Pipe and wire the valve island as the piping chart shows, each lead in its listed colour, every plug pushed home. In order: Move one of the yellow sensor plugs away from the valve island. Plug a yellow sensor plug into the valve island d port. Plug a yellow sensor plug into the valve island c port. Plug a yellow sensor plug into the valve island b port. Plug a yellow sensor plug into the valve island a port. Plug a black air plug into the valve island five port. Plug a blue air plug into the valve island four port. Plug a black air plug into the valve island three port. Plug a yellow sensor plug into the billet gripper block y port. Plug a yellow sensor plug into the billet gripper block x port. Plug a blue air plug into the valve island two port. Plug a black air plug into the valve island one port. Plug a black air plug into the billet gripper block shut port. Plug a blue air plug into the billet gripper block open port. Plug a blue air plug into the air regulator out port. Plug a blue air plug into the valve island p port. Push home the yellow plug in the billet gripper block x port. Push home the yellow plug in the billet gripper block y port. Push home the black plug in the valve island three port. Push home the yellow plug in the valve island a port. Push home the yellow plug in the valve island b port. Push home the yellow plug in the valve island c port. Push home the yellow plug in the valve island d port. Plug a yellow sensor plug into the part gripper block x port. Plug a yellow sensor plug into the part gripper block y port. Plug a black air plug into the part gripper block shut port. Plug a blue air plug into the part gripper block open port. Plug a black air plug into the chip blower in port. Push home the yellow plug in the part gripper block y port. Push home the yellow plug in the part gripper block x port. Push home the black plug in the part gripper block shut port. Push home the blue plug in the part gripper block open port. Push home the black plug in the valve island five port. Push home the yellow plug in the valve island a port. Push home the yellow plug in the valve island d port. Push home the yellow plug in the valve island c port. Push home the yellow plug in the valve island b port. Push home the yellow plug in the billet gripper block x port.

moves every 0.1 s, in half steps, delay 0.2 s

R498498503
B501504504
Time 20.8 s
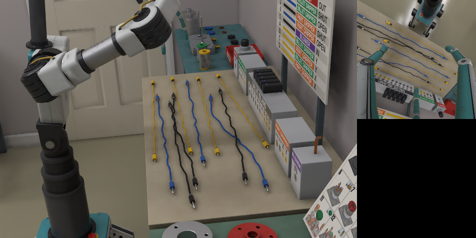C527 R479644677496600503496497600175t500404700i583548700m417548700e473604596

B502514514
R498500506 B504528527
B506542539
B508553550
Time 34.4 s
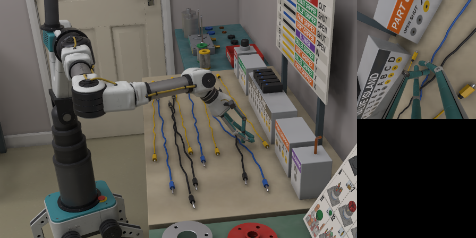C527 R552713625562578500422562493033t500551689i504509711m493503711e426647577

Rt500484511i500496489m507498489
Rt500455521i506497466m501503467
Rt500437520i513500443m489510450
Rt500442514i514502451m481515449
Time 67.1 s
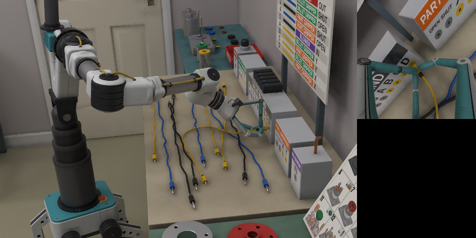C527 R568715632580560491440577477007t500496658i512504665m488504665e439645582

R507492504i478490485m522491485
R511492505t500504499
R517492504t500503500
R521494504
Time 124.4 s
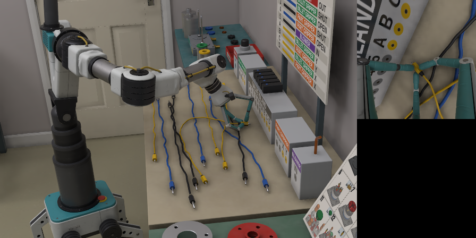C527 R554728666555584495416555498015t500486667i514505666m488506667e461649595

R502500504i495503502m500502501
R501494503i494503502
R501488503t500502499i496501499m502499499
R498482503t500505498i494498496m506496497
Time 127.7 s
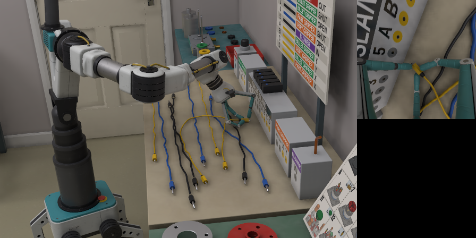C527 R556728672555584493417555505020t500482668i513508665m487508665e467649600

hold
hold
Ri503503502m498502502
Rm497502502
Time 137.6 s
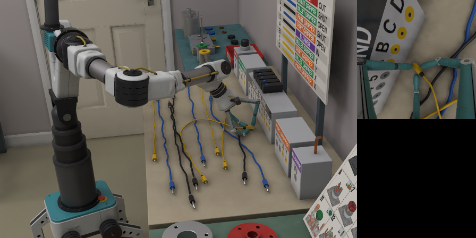C527 R558727656555583496416555499024t500482668i516509668m483509667e456647591

R497512498i501503501
Rt500503500i497501500m502500501
Rt500503499i497500499m502499500
Rt500508495i490496495m509496495
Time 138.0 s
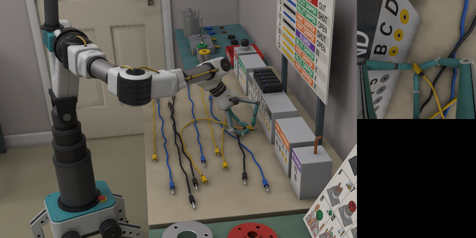C527 R558728656555583492417555506022t500482668i516507668m485508667e458647592

Rt500514491i482492490m517492490
Rt500514492i482492490m518492490
Rt500506498i488496495m512496495
Rt500502502m511497496
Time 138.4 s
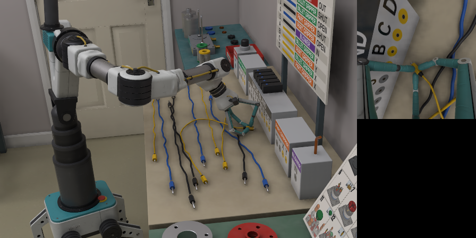C527 R557728655554584491417555507010t500491662i512504665m487504665e458647593

Rt500499503i490497496m510498496
Rt500498504i492499497m508499497
Rt500497504i493499498m506499498
Rt500496505i495500499m505500499
R501504498t500495505i496501499m504501499
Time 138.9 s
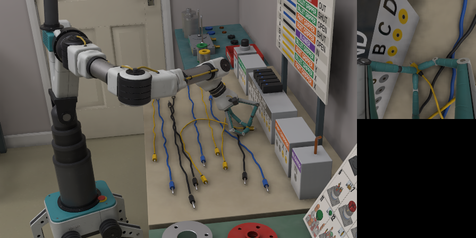C527 R557728656554583491417555507008t500494661i512504667m488504666e458647593

R501500498t500495505m503501500
R501496498i497501500
R501490498t500499502i496500499
R498482499t500502499i493498497m506499497
R497474501t500504498i492498496m508498496
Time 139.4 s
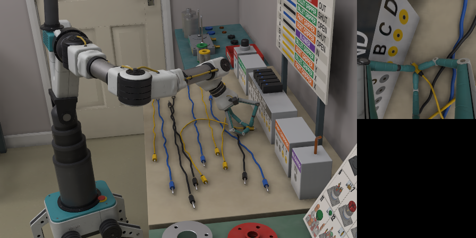C527 R557728655554583491417555507012t500489665i512505667m488505667e458647592

R496466502t500498502i498502500m502501500
R496464502m503501500
R497468501t500496503m503502500
R497474501t500499501
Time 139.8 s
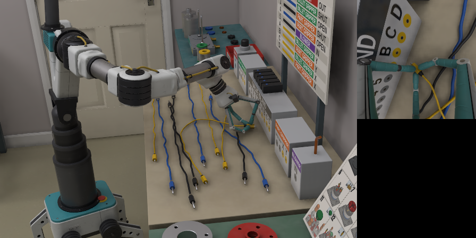C527 R558724655555583491417555507011t500491665i512505667m487505667e458647592

R497482501i497500499m504500499
Rt500501500
Ri496500499
Rm504499498
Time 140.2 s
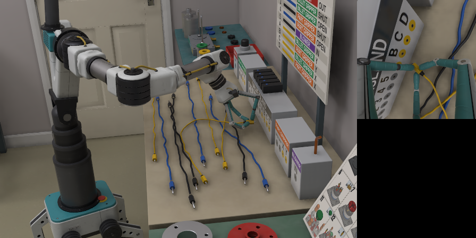C527 R558720655555583491417555507014t500487668i512507668m488507668e457646592

Ri496499498m505499498
Ri495499498
hold
Ri495498497m505499497
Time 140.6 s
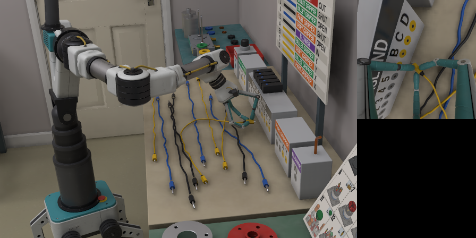C527 R558720655555583491417555507014t500488668i512507669m488507669e457646592

R498500503i494498497
R498506503501500503500m506499497
R498516503501500506500
R496528502501500510500m506498497
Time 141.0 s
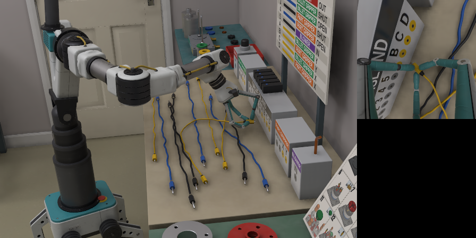C527 R558720655555583491417555507013t500488668i512507668m488507668e457646592

R494534501502500511500t500500499
R496532502501500510500i493498496m507498496
R496526502
R498518503501500503500
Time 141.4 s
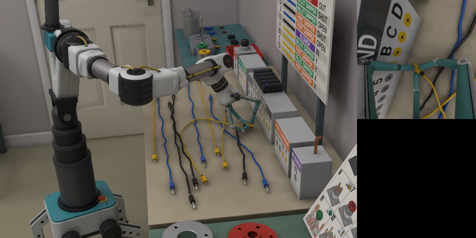C527 R557726655550586491414550507013t500488667i512506668m488506668e459647593

R496510502
Rt500500501i492499497m508499496
Ri492500497
hold
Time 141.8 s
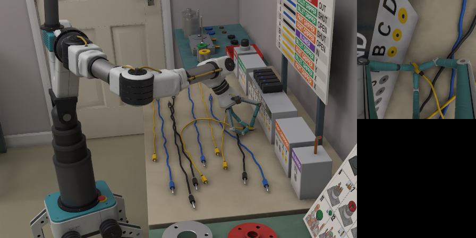C527 R557728656548587492413549507013t500487666i512505667m488505668e459647594

Rt500501502m509500496
Ri491500497
hold
Rt500501503
Rt500496503i494503497m506503496
R499506502t500495503i495503497m505503496
R498504503t500494503i495503497m505503496
R496504502t500495502i495503497m504503497
R496504502i495503498
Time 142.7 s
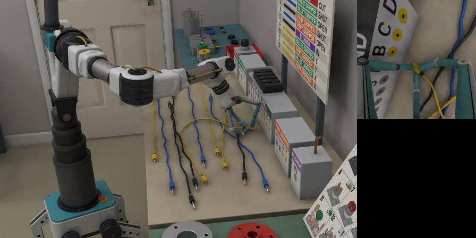C527 R557728656548587492413549507016t500485668i512507667m488507667e460648594

Ri496503498m503503498
Rt500500499i496503500m503503500
Rt500501499i497504500
Ri497504501m502502501
Rt500502499
Ri498503501m501502501
Ri498503502m501502502
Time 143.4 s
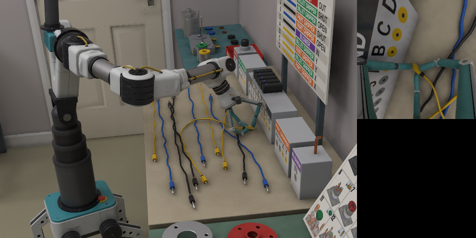C527 R557728656548587492413548507018t500483668i512508665m488508665e460648594

Rt500498500i501505502m498504502
R494498501i502505503m497504503
R497494501i502505502m497504502
R497490501498502499500i503504502m497503502
R499488502499506497500
R499490502499510497500i503502501m498501501
R499496502501510496500i502499500m499499500
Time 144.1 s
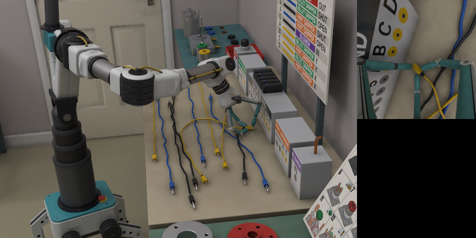C527 R557728656548587491413548507024t500481668i514512667m485511668e460648594

R499504502499508497500i501497500m500498500
R497508501i500497499m500498499
R497508501
R497506501
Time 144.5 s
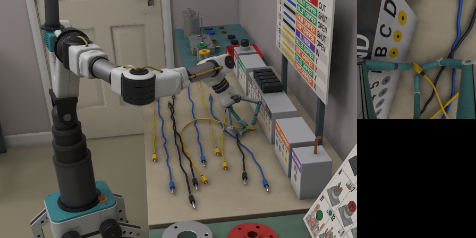C527 R557727656549587489414550512027t500481668i517512668m483511668e460648594

hold
hold
hold
Rt500504500i497499501m502499501
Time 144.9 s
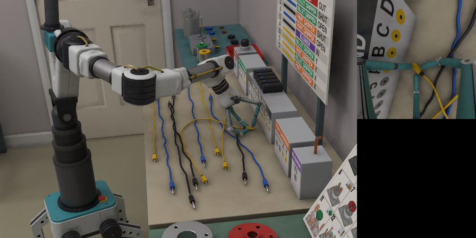C527 R557728656549587488414550513024t500481668i517509667m484509666e461648595

R500500500t500505500i496499501m504499501
Ri496499501m504499501
Rt500503498i497499499m503499499
Rt500504498i496498498m503498498
Rt500505498i495497498m504497498
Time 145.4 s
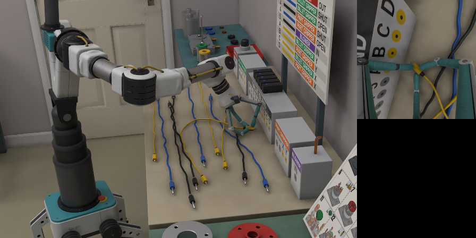C527 R558728655549586488414550513017t500486667i513508667m487507667e461648595

Rm504498498
hold
Ri496499498
hold
Rt500501500
hold
R497498501m503500498
R497492501m504500498
R497488501
R497482501t500501500i495499498m505499498
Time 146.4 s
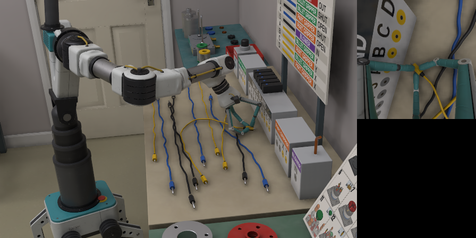C527 R558728655549586488414550513013t500488666i512506667m488506666e461648595

R497474501t500502499i495498498m505498498
R497468501t500503498i494497497m506498497
R499466502i493497496m507497496
R498468503t500502499i492497496m508497496
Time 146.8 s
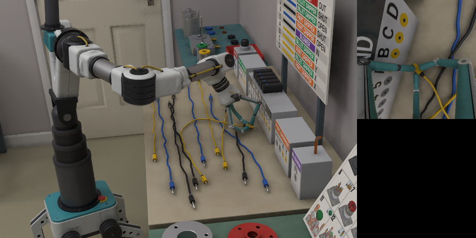C527 R557725655549587488414550513012t500490665i512506667m488506667e461647594

R498478503t500502499i491497495
R496488502t500501500i492497496
Ri492498496m508498496
R497496501t500500501i493498496m508499496
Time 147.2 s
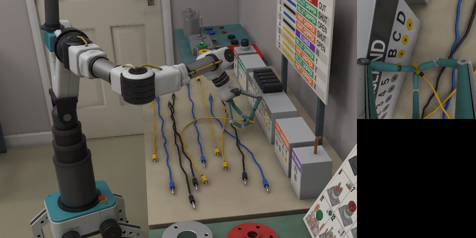C527 R558721655549586488414550513010t500492664i512505666m488505666e460647594

Rt500499501i493499497m507500497
hold
Ri494500497
Rt500499501m506500497
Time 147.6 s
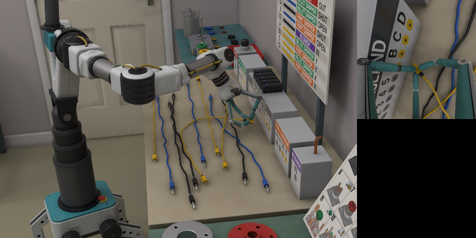C527 R558721655549586488414550513010t500491664i512505667m488505666e460647594

R497496498498500499500
R496496492498496496500m507500497
R495494482494492494500
R495492468491488489500
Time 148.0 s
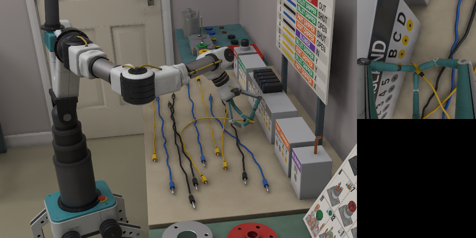C527 R558721655549586488414550512011t500490665i512506667m488505667e460647594

R494490455486482486500m507499496
R492490444483478482500i493499496
R492488437482476481500
R492486437481474478500
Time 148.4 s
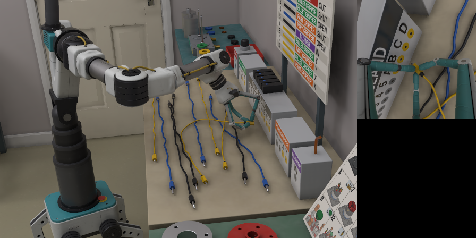C527 R558719649556582487417556502012t500490665i512506667m488506666e455646591

R493488438482474481500
R497492443483476482500t500501500i492499497m508499496
R501494452487482484500
R506496466489486488500
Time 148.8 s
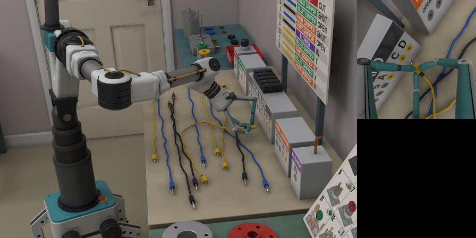C527 R558717638567573488426565483012t500490665i512506666m488506666e444645584

R507498478491490492500i493499497
R508500491t500499500m507500496
R507500497
R504498501501500498500t500499501i494499497m507500497
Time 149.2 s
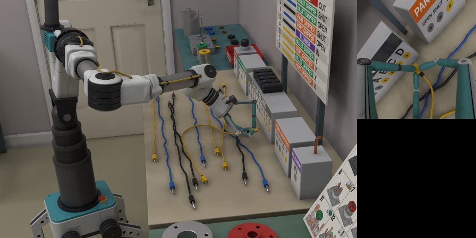C527 R559717633573568489432568473011t500491665i512506666m488506666e437644581

R499498502t500502499i494497497m505498497
Rt500503498i493497497m506497497
hold
Rt500501500m507498497
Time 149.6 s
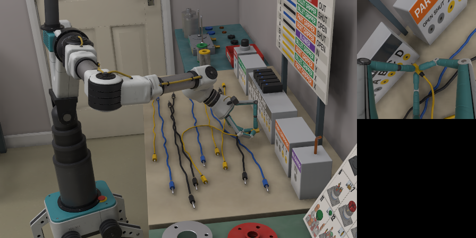C527 R560717632573567490433569473011t500491665i512506666m488506666e437644581

Rt500500501
Rt500499501i494499497m507499497
Ri495499497m506500497
Rt500498501i495500498
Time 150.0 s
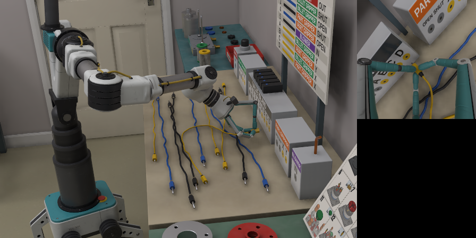C527 R560717632573567490433569473010t500492664i512505666m488505667e437644581

R503496502i496500498m505501498
R511498502497498501500i495500498
R519498503496496502500t500501500i495499498m505499498
R527498503494496501500t500502499i494498497m505498497
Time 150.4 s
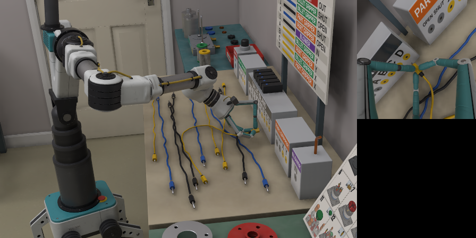C527 R561717632573567490433569473012t500490665i512506666m488506667e437644581

R527496503m506498497
R519496503497498501500
R511496502
Rt500499500m505499497
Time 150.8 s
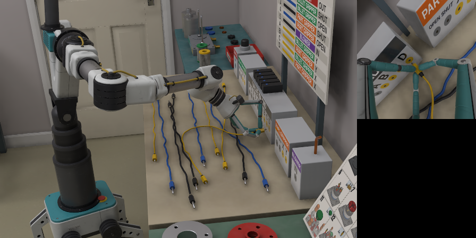C527 R565717633573568489433568470011t500491665i512506666m488505667e441645582

Ri495499498m505500498
hold
Rt500501500m505499498
Rt500502499i494498497m506498497
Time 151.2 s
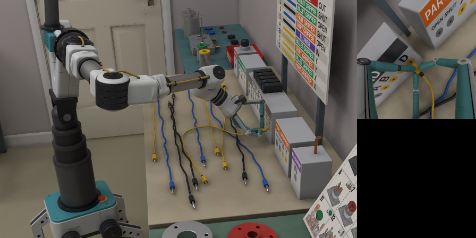C527 R566717633573568489433567469011t500491665i512505666m488505667e442645583

hold
hold
R497498501t500500501m506499497
Rt500499501
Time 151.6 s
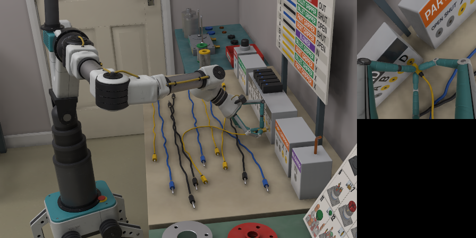C527 R566717633573568489433567469010t500492664i512505666m487505667e442645583

R500500500i495499497
Ri495499498m505500498
R503498502
R505498503
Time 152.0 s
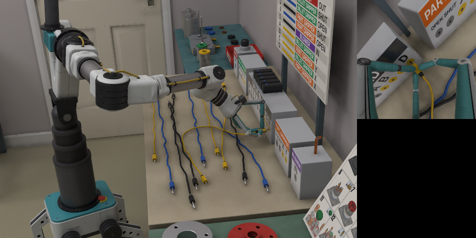C527 R567717633573568489433567469011t500491665i512505666m487505667e442645583

hold
R503496502m506499497
hold
R502496501i495498497
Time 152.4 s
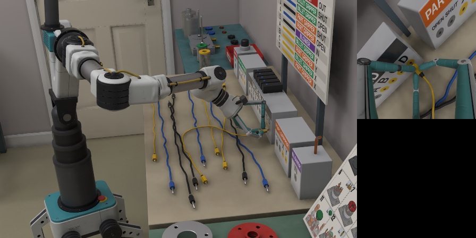C527 R567718633573568489433567469011t500491665i512506666m487506667e443645583

Rm506498497
Rt500501500
hold
Ri494497497
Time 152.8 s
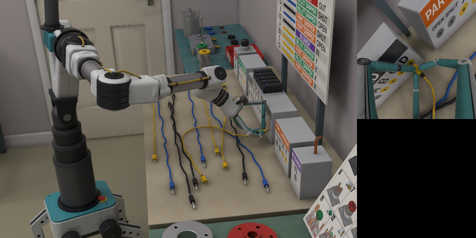C527 R568718633573568489433567469011t500491665i512506666m487506667e443645584

Rm507498496
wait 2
R499494502m506498497
hold
R499492502
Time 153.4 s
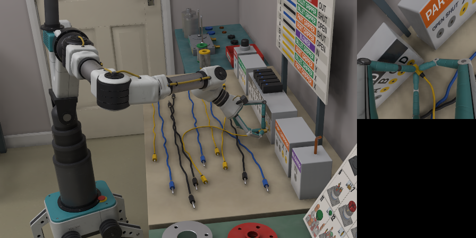C527 R568718633573568489433567469011t500491665i512506666m488506666e443645584

Ri495497497
R501492503
Ri495498498
Rt500499500m505499498
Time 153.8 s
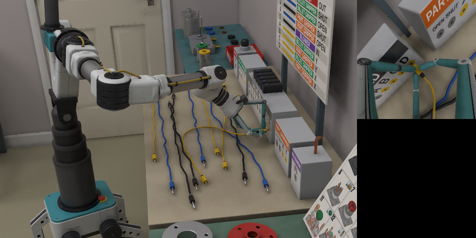C527 R568717633573568489433567469011t500492665i512506666m488506666e443645583

hold
Rt500496503i498501502m502501501
hold
Rm503500501
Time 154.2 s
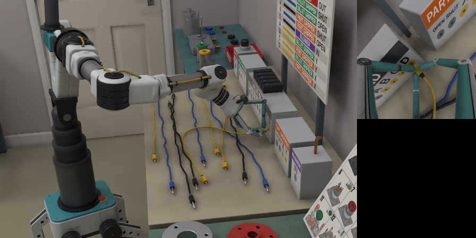C527 R568717633573568489433567469011t500491665i512506666m488506666e443645583

Ri497499500
Rm504499500
hold
R496498502i496498499m505498499
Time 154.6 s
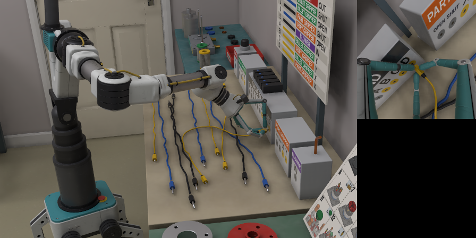C527 R568717633573568489433567469014t500488668i512507669m488507669e443645584

R494498501i496498498m505498498
R492496502m505498497
R490496501
Ri495498497
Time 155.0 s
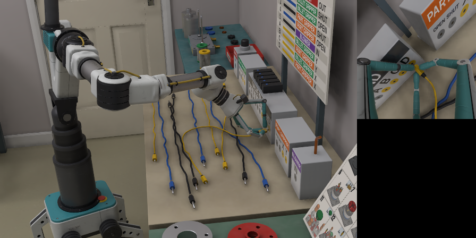C527 R568717633573568489433567469014t500488668i512507669m488507670e443645584

Rm505499497
Ri494498497
Rt500501499i495499497
Rt500504498i493498496m507498496
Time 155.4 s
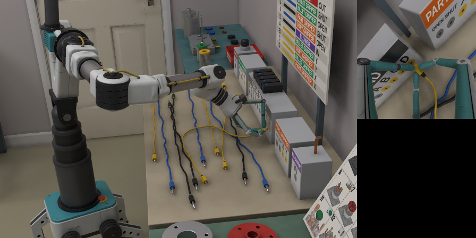C527 R567717633573568489433567469013t500488668i512506669m488506669e442645583

Rt500506497i491496495m509496495
Rt500506497i489495494m511495494
Rt500503498i490496494m510496494
Rt500501500i491498495m509498495
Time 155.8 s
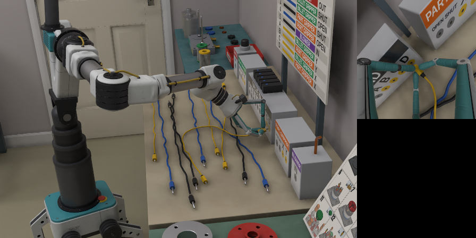C527 R567717633573568489433567469011t500491666i512505668m488505668e442645583

Rt500499501i492498496m509499496
Rt500498502i493499496m508500496
Ri493499497
Rt500498502i493500497
